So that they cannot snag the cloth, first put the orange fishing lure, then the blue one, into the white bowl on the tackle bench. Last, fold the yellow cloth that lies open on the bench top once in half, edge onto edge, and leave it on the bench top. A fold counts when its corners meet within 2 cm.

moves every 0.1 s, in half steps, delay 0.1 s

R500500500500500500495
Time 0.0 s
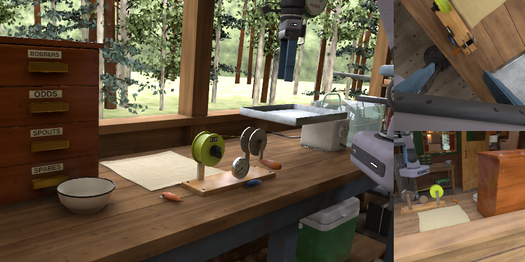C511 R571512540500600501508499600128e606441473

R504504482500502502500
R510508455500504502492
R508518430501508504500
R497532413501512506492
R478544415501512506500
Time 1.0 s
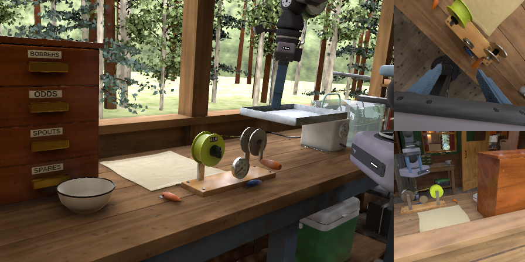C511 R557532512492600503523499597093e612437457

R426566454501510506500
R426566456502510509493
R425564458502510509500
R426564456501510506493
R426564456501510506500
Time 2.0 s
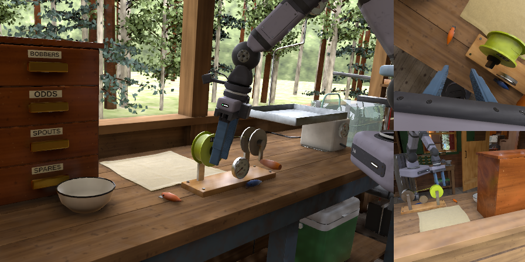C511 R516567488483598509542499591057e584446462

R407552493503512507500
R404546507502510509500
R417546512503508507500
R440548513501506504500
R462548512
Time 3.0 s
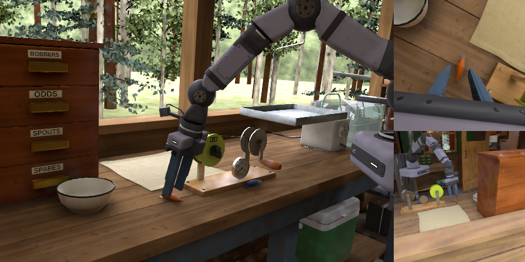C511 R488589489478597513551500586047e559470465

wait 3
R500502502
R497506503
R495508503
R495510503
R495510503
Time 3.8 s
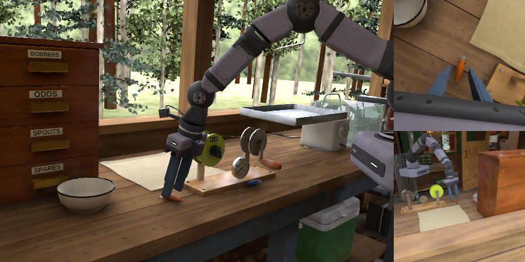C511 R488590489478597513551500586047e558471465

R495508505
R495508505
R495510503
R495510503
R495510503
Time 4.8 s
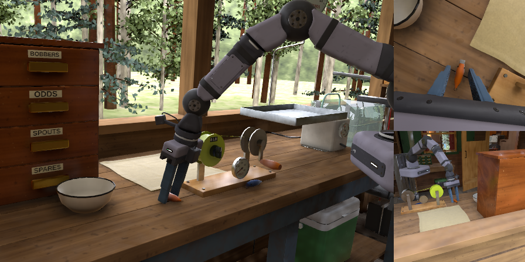C511 R485595491478597513551500586047e555476466

R500500500
hold
hold
hold
hold
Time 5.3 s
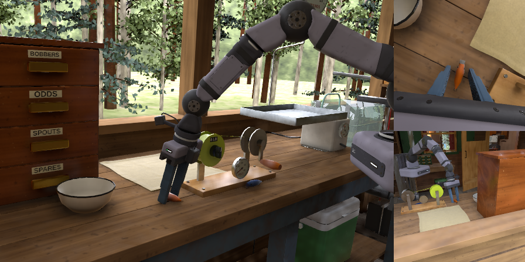C511 R485595491478597513551500586047e555476466

hold
R500500500500500500460
R500500500500500500460
R500500500500500500460
R500500500500500500482
hold
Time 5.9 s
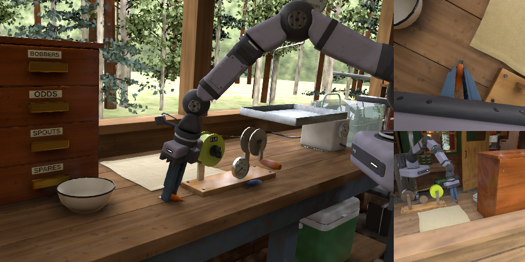C511 R485595491478597513551500586017e555476466

hold
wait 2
R502472498
R503444495
R492426490501498504500
R473426486500496508500
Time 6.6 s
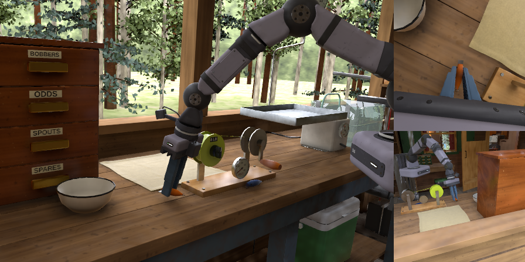C511 R485589490477597513551500586017e557472466

R440436476501492515500
R413452468503490523500
R397472464502488525500
R395490464502488525500
R392496461502488527500
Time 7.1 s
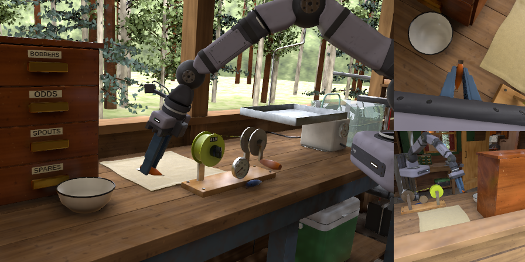C511 R468574483462591513544506590017e558469461

R396500462500488527500
R409508467501488525500
R425518477501490521500
R448532486501494513500
R468546495
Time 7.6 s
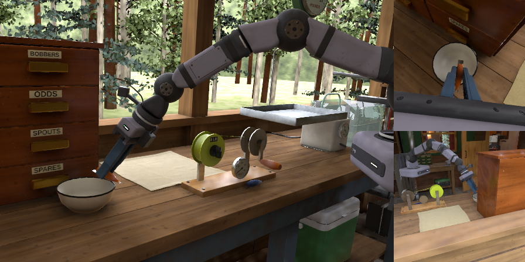C511 R442575474442581509532513594017e550483459

R479552501
R483552504
R485544503
R489536502500500502516
R494520501
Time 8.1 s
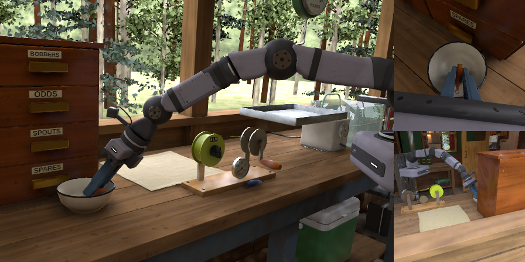C511 R435588474440580508531514594017e546499459

R498506502500500500500
hold
hold
hold
R508472500
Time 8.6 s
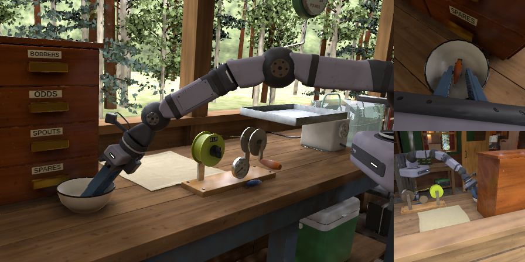C511 R435591474440580508531514594033e545502459

R521442499
R539422501
R559424503499498496500
R580444508498488483500
R600472511496476472500
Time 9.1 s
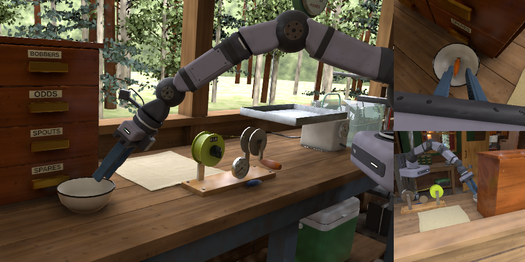C511 R445574474442581507530513595033e551482459

R609494515497472469500
R611504515499474469500
R615508516499474469500
R614508520501474469500
R616506522503472468500
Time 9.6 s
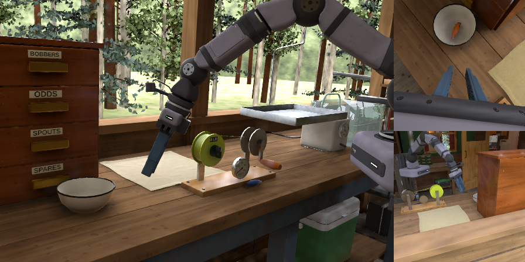C511 R475573479466594494509509599033e560467465

R616506520505472468500
R616506522507472471500
R615504524509472471500
R616504531511472470500
R612506538513470470503
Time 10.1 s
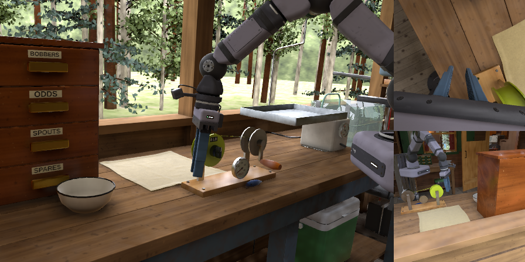C511 R507575485493600495485503599033e568459467

R609506545515470471500
R605506553516470473500
R601506560518470473500
R595506567518470473500
R590506572520468476500
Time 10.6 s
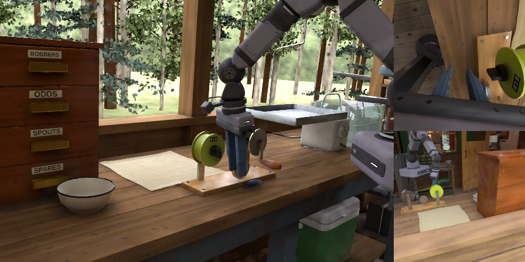C511 R536576499516598512458496591036e574455468

R589506578522468476500
R582508580521470478500
R572512578520472482500
R556522570515480487500
R534530557510490492500
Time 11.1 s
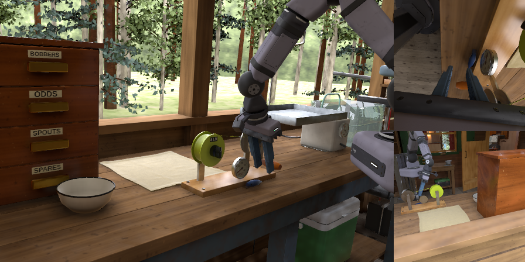C511 R558579519528590535434492575036e577454472

R520534546
R509528533502498498500
R504516519
hold
hold
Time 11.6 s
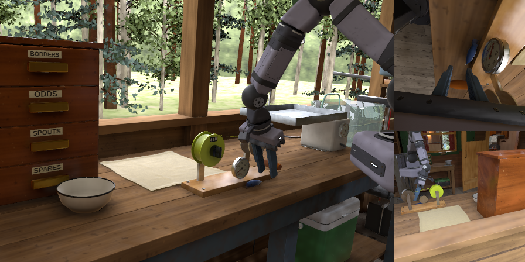C511 R562585529529588538431491572036e574459479

hold
R500502500
R501506504
R501508504500500502500
R501506506
R503506505
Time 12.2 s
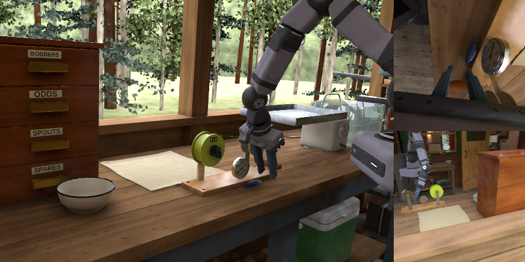C511 R562586529528588538431491572036e574459479

R503508505
R501508506
R501506506
R503506505
R503508505
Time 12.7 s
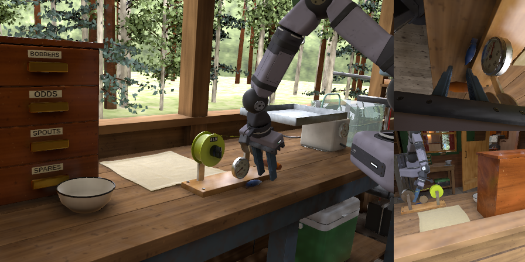C511 R562588531528588538431491572036e574461481

R501508504
R501508504
R503508505
R503510505
R500500498
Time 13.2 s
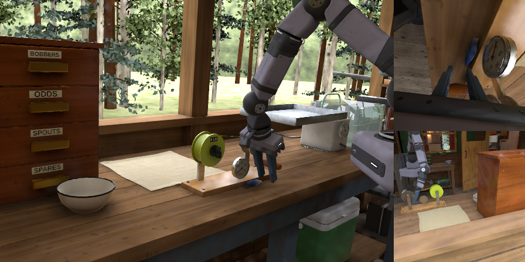C511 R563590532528588538431490572036e573462482

hold
R500500500
hold
hold
hold
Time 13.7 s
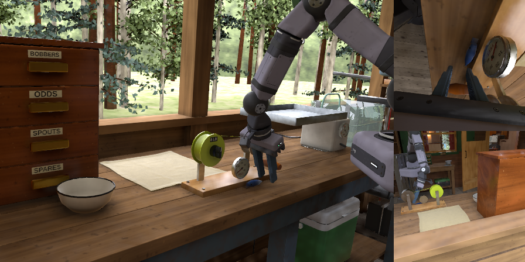C511 R563590532528588538431490572036e573462482

R502500500502500498500
R505498503506498493500
R507496506509498490500
R507496506509500488500
R505498505509502490500
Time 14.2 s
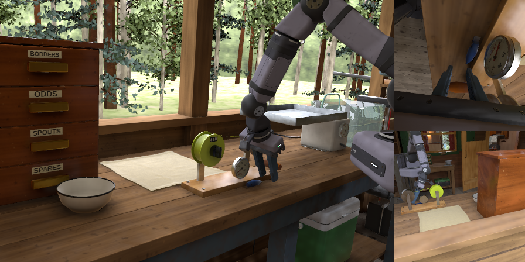C511 R564590533532585542430491571036e572463482

R505504505
R505508505
R505510507
R503510505
R503510505
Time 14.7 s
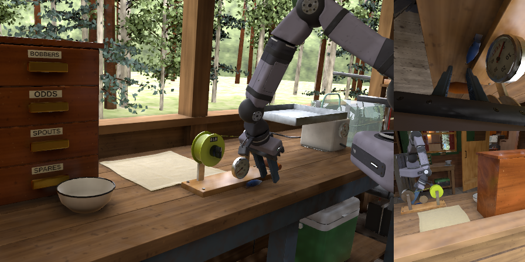C511 R565591534536582545431491572036e569466482

R503508505
R505508505
R505508505
R505510505
R503510505
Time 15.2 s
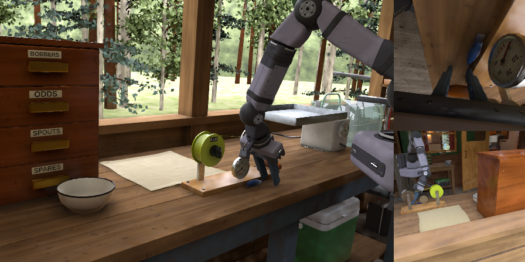C511 R566594536536582545431491572036e569467484

R503508505
R500500500
hold
hold
hold
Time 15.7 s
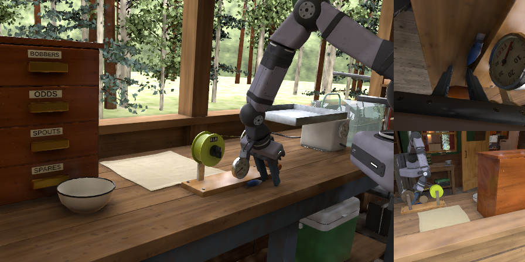C511 R567594536536582544431492572036e569468484

hold
hold
R490500491491500510500
R481500483483500519500
R484500480481504522500
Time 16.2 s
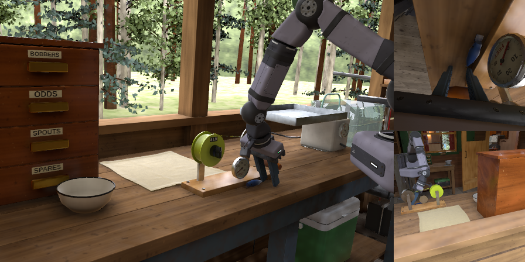C511 R565594535531586541431491572036e570467484

R490502479478512524500
R490502479480520524500
R491502475481526520500
R492502472484530517500
R492502472486532517500
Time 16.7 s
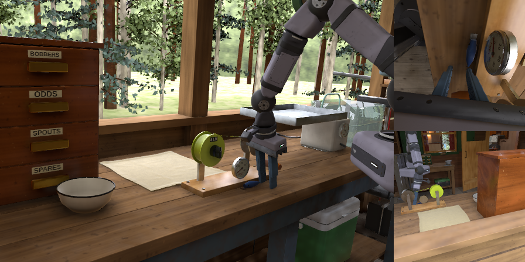C511 R562595528517596520446492584036e578461487

R493502470486532517500
R493502470488532516500
R490502471491532514500
R490502471490534516500
R492502473490534516500
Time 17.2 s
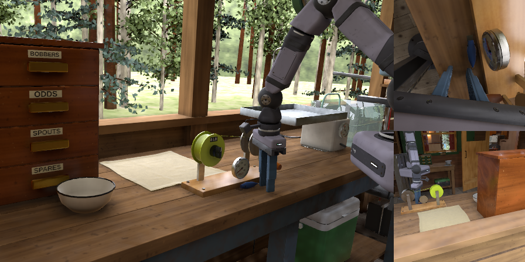C511 R560595520506600506475495597036e581459488

R491502475493532515500
R490502479494532515500
R491500484495528513500
R496498491496516507500
R499500496
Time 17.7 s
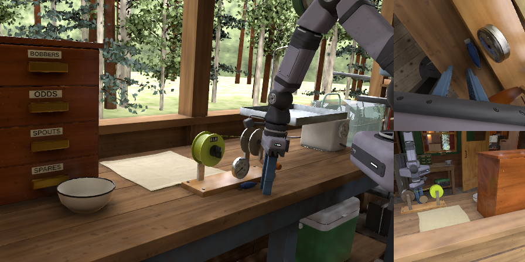C511 R558596514493600501504500600036e585457488

hold
hold
R509498512507498495500
R517498526512498491500
R510498535514498491500
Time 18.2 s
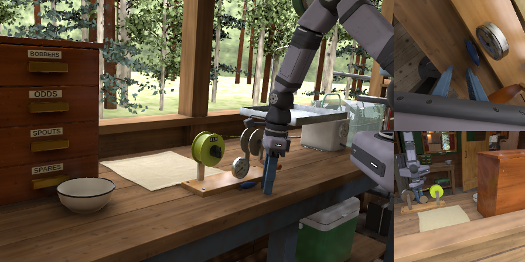C511 R559595516495600503504497600036e585457488

R501498541514496491500
R490498537
R481500529
R483500521
R487500511
